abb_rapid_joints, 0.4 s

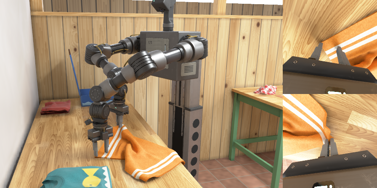R joints 85 -5 -116 99 -66 -9 3, 399 7 67, 0 0 -100, 17 -99 0, 5. L joints 84 9 -128 64 -52 11 -115, 595 168 21, 0 0 -100, -100 -7 0, 46. Torso joints 811. Base. Camera 1099 1218 590, -56 -79 -24, -82 57 0
T_ROB_R: MoveAbsJ [85.1,-4.9,-115.7,99.0,-65.8,-8.8,3.4], vmax, fine, tool0;
T_ROB_R: g_MoveTo 5.0;
T_ROB_L: MoveAbsJ [84.2,8.9,-127.6,64.1,-52.4,10.5,-115.4], vmax, fine, tool0;
T_ROB_L: g_MoveTo 46.4;
Set_torso [811.2];
Set_base [0.0,0.0,0.0];

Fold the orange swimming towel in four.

T_ROB_R: MoveAbsJ [85.1,-4.9,-115.6,98.9,-65.8,-8.6,3.2], vmax, fine, tool0;
T_ROB_R: g_MoveTo 2.9;
T_ROB_L: MoveAbsJ [83.8,8.2,-129.1,62.8,-51.0,11.4,-120.9], vmax, fine, tool0;
Set_torso [810.4];
